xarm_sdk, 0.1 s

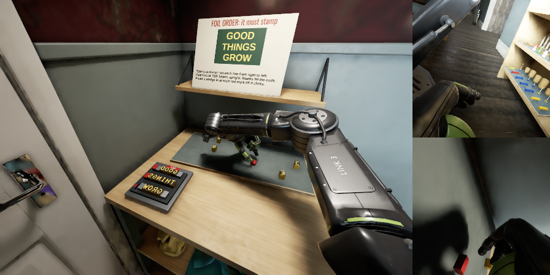R 487 -443 900, -62 -32 -72, 46 -89 0, 22, tips 15 21 124, 15 72 125, 7 44 74, -10 40 66, -22 39 60. L -62 381 401, -65 52 -56, 66 75 -7, 96, tips 15 12 123, 21 -106 124, 4 -106 125, -13 -107 122, -28 -104 102. Base. Head -26 31. Camera 102 -40 1298, 77 -38 -51, -44 -90 0
right.set_servo_cartesian([486.6, -442.8, 899.7, -179.9, 44.1, 27.8])
right.set_gripper_position(192)
right.move_thumb(14.9, 21.2, 124.1)
right.move_index(14.9, 72.1, 125.5)
right.move_middle(6.6, 43.5, 73.8)
right.move_ring(-9.6, 40.2, 65.9)
right.move_little(-21.7, 38.9, 59.7)
left.set_servo_cartesian([-62.4, 380.5, 401.3, -173.3, -55.5, 133.3])
left.set_gripper_position(850)
left.move_thumb(15.0, 12.0, 123.1)
left.move_index(21.1, -105.7, 124.2)
left.move_middle(4.0, -106.2, 125.3)
left.move_ring(-12.6, -106.9, 121.5)
left.move_little(-28.2, -104.4, 102.2)
base.move(0.0, 0.0, 0.0)
head.move(-25.9, 30.7)

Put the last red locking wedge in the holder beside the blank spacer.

right.set_servo_cartesian([486.1, -443.7, 898.4, -179.9, 44.1, 27.8])
right.move_thumb(14.9, 21.3, 124.1)
right.move_index(14.7, 72.1, 125.5)
right.move_middle(6.6, 43.5, 74.0)
right.move_ring(-9.7, 41.0, 65.2)
right.move_little(-21.5, 38.9, 59.7)
left.set_servo_cartesian([-62.3, 380.4, 401.4, -173.4, -55.4, 133.4])
